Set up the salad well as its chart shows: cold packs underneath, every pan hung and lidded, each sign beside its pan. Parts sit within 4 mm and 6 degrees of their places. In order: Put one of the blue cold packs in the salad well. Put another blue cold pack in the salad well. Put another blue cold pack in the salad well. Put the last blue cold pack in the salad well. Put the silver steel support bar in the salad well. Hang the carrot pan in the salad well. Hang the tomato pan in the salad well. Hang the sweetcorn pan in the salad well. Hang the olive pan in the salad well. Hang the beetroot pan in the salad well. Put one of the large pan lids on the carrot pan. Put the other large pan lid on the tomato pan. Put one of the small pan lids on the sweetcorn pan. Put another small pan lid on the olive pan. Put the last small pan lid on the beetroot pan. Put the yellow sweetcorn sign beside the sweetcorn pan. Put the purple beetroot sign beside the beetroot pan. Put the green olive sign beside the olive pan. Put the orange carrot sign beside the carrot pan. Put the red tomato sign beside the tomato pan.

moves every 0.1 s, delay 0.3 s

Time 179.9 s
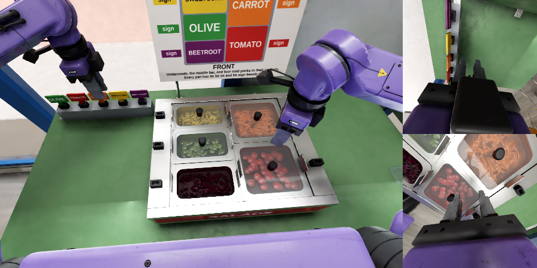C557 R554603314497600504551498586041e625558273 L428599350500600500506500400021e381555280 E496558

R562504491500517499500
R562506489500517499500e503526450
R562508488499516499500
R561510486499515499500
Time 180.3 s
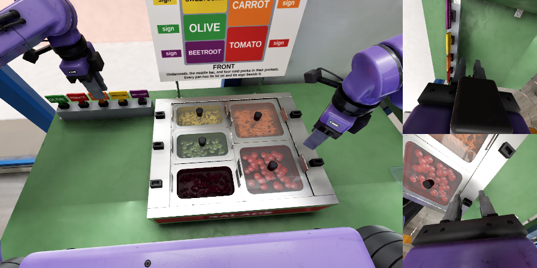C557 R578603311498600505571499570041e632571250 L428599350500600500506500400021e381555280 E496558

R561510485499514498500
R561510484500515498500
R561509484500515498500
R562508485500514499500
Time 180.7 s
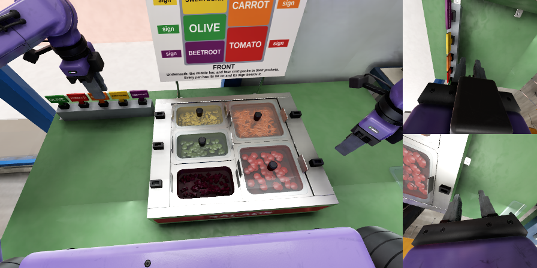C557 R597606307498600505582499557041e632578237 L428599350500600500506500400021e381555280 E496558

R563508486499514499500
R565507487499514499500
R564508487499514499500
R563508487500514499500
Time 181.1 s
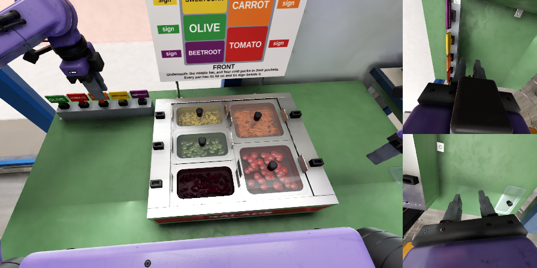C557 R617609301499600505591499542041e629581223 L428599350500600500506500400021e381555280 E496558

R562508487500514499500
R562509486500514499500
R559516486500514499500
R554525487500513499500
